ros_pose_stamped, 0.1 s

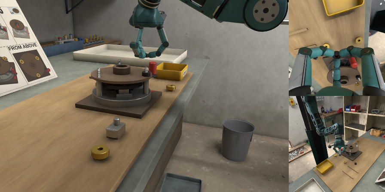R 468 105 100, 0 0 -100, -90 44 0, 16, tips 0 -17 135, 14 8 136, -14 8 135. Base. Camera 21 681 237, 58 -74 -34, -78 -62 2
pose: {position: {x: 0.4676, y: 0.1048, z: 0.1004}, orientation: {x: 0.531, y: -0.848, z: -0.002, w: 0.001}}
gripper: {position: 0.0157}
thumb: {thumb_x: 0.0000, thumb_y: -0.0168, thumb_z: 0.1353}
index: {index_x: 0.0138, index_y: 0.0079, index_z: 0.1356}
middle: {middle_x: -0.0136, middle_y: 0.0079, middle_z: 0.1354}
base: {forward: 0.0000, left: 0.0000, turn_left: 0.000}

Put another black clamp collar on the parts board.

pose: {position: {x: 0.4666, y: 0.0969, z: 0.0613}, orientation: {x: 0.531, y: -0.848, z: -0.001, w: 0.000}}
gripper: {position: 0.0008}
thumb: {thumb_x: 0.0000, thumb_y: -0.0122, thumb_z: 0.1324}
index: {index_x: 0.0065, index_y: 0.0034, index_z: 0.1303}
middle: {middle_x: -0.0066, middle_y: 0.0034, middle_z: 0.1304}
